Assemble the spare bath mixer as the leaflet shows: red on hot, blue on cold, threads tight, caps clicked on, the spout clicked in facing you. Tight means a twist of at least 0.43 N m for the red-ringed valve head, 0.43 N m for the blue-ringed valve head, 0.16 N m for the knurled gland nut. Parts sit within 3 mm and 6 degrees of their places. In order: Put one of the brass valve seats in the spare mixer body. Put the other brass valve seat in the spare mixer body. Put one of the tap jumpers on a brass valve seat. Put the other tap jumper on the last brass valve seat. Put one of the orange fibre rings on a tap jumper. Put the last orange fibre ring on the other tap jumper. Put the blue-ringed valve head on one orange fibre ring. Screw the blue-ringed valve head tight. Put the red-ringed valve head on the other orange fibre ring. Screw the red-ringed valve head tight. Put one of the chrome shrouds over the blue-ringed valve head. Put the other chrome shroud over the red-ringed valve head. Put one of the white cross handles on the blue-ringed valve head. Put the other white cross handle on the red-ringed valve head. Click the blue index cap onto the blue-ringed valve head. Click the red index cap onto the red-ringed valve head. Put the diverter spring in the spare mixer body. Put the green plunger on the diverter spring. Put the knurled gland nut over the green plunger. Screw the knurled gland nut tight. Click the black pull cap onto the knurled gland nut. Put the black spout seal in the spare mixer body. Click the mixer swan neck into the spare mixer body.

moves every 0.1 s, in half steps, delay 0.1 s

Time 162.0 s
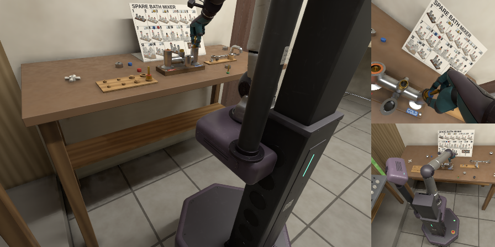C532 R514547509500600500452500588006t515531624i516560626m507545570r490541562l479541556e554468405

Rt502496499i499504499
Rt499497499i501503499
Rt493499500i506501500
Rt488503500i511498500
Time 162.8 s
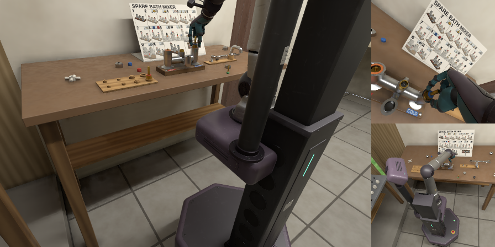C532 R514547509500600500452500588003t502533624i529558626m507545570r490541562l479541556e554468405

Rt510512498i493487496
Rt510507499i494490497
Rt510506498i495490496
Rt511507498i496490496
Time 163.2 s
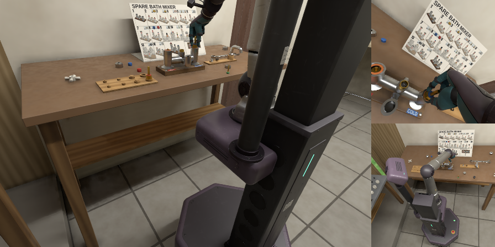C532 R514547509500600501452499588000t505536624i525557626m507545570r490541562l479541556e554468405

Rt510509497i495489495
Rt510510497
Rt510511496i495488495
Rt510512496
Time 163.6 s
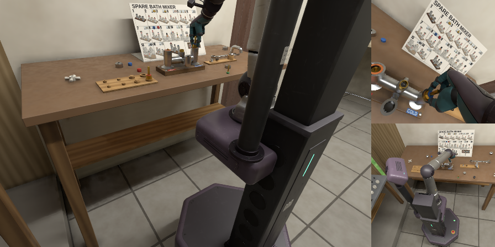C532 R514547509500600500452500588004t510532624i520559626m507545570r490541562l479541556e554468405

Ri498487495
Rt510513496
Rt507498500i498501500
Rt507495500i498504500
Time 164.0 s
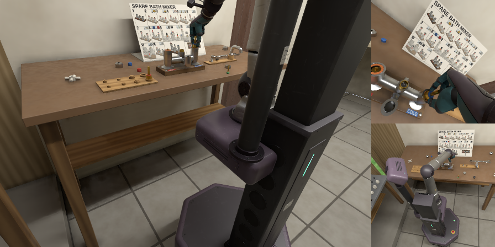C532 R514547509500600500452499588005t510532624i517560626m507545570r490541562l479541556e554468405

Rt505496500
Rt497498500i504502499
Rt490502499i509499499
Rt486505500i512495500
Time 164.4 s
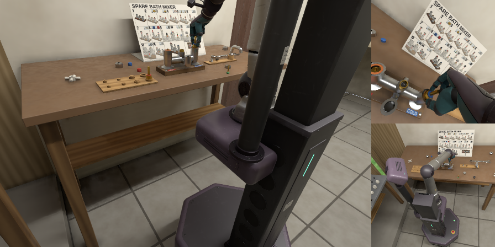C532 R514547509500600501452499588012t514527624i518563626m507545570r490541562l479541556e554468405

R502496500t490507500i510493500
Rt497508500i503492499
Rt505511499i496490497
Rt509512498i493487496
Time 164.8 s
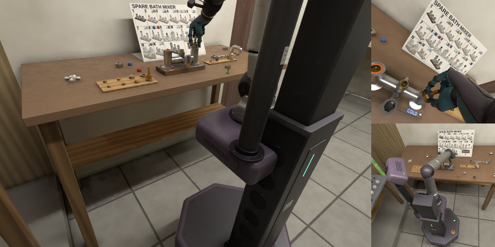C532 R514547509500600500452500588001t503535624i529557625m507545570r490541562l479541556e554468405

Rt511508499i494489497
Ri495490497
Rt511508498i495490496
Rt511509497
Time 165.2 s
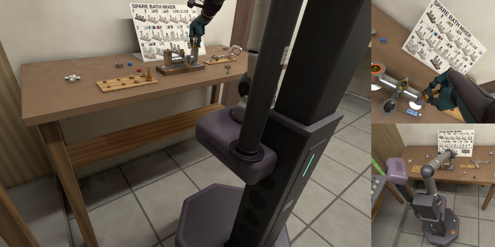C532 R514547509500600501452499588001t505535624i525557626m507545570r490541562l479541556e554468405

Rt512509497i496489495
Rt512510497i495489495
Rt512511496
Rt511512496i496488495
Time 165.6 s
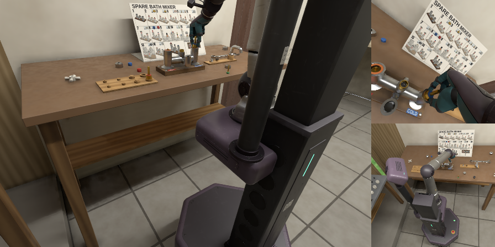C532 R514547509500600500452500588004t508533624i520559626m507545570r490541562l479541556e554468405

hold
Rt508499500i498500499
Rt507496500i499503500
Rt504494500i499505500
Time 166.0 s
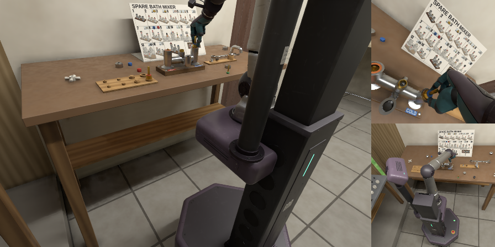C532 R515547509500600501452499588006t513531624i516560625m507545570r490541562l479541556e554468405

Rt499496500i502503500
Rt492500500i507500500
Rt488504500i512497500
Rt488507500i512494500
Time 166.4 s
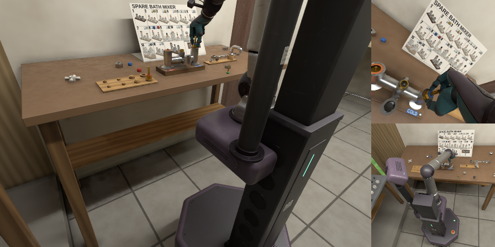C532 R514547509500600501452500588012t511527624i520563626m507545570r490541562l479541556e554468405

Rt494508500i506493499
Rt502510499i499491498
Rt508512499i494488497
Rt509511498i493487496
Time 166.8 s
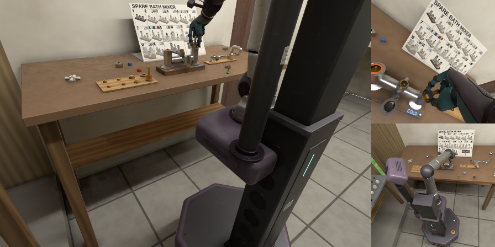C532 R514547509500600500452500588000t503535624i528556625m507545570r490541562l479541556e554468405

Rt511507499i495490497
Ri495490496
Rt512508498i495490496
R501496498i494490495
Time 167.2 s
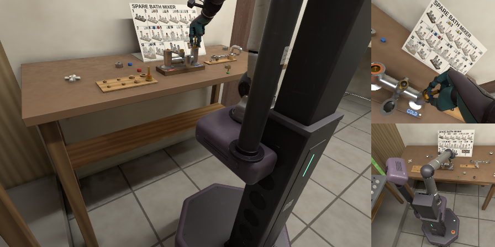C532 R514547509500600501452499588001t505535624i525557626m507545570r490541562l479541556e554468405

Rt512509497
Rt513510496i496489495
Ri496488495
Rt511512496i497488496
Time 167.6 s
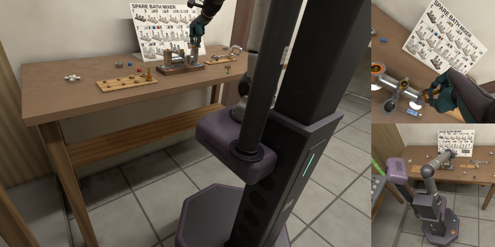C532 R514547509500600500452500588004t509533624i520559626m507545570r490541562l479541556e554468405

hold
Rt508508498i501491497
Rt505499500i500500499
Rt504494500i499505500
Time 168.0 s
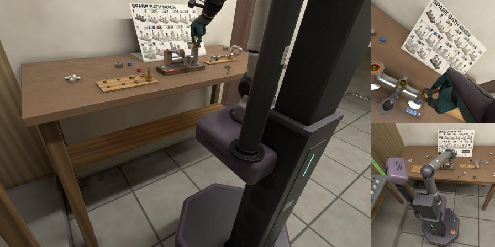C532 R515547509500600501452500588004t513533624i516559626m507545570r490541562l479541556e554468405

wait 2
Rt500499500i500501500
Rt499499500
Rt500501500
Rt499501501i500502500m500500502r500500502l500499501
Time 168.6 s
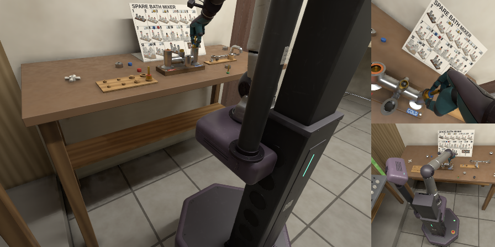C532 R514547509500600500452500588012t516527624i515564626m507545570r490541562l479541556e554468405

Rm499500502l500498503
Rm499500502r500500502
R502486500t500495500i500506500m499500502r500500502l501499503
R502472500t500495500
R500448498503498495500m500499501r500499501
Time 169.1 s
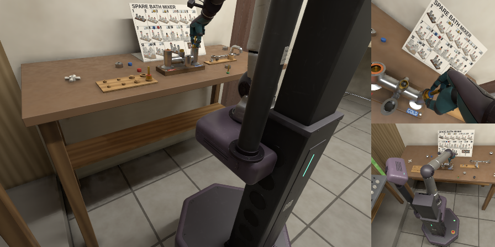C532 R514547509500600500452500588014t515527625i515566626m506545573r490541564l478539559e554468405

R498426492507492488500r500499501
R493420487516482474500m500499501
R489436480526472461500
R486462476534464451500
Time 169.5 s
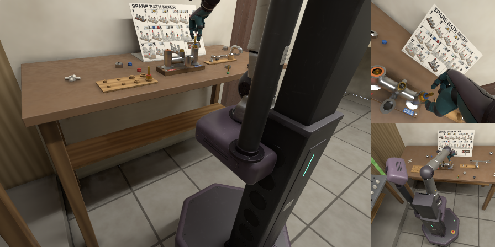C532 R514539508505600504449499586019t515522625i515571626m506544574r490540566l479539560e556468402

R486486475541460445500
R487502472545458446500
R487514472550458449500
R489522472551460453500
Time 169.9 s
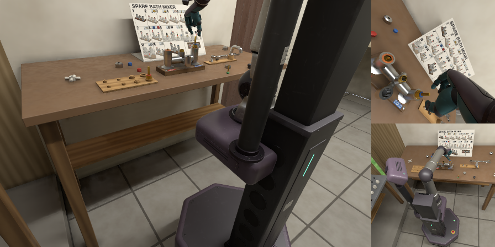C532 R513535505529592527433500574019t515522625i515571626m506544574r490540566l479539560e560468397

R490528474550462458500
R492528475549464462500
R493530479544466469500
R494530481539470474500
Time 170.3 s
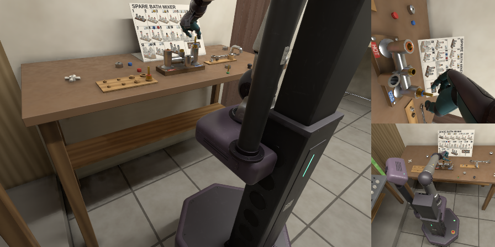C532 R512538503541571557419500558019t515522625i515571626m506544574r490540566l479539560e564468392

R496528484532476480500
R497524486525482486500
R496514493517488492500
hold
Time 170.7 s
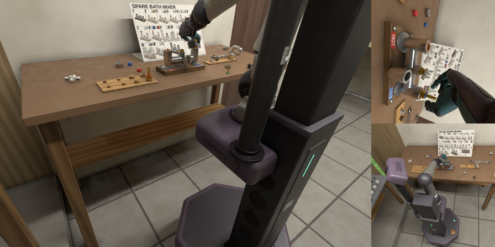C532 R511543501539553575411500546019t515522625i515571626m506544574r490540566l479539560e564469391

hold
hold
R502496500
hold
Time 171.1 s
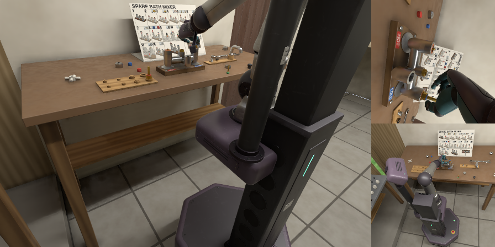C532 R510544500538550578410500544019t515522625i515571626m506544574r490540566l479539560e564469391

hold
R504500509500504500500
R506506519500510500500
R511514530
R516516533
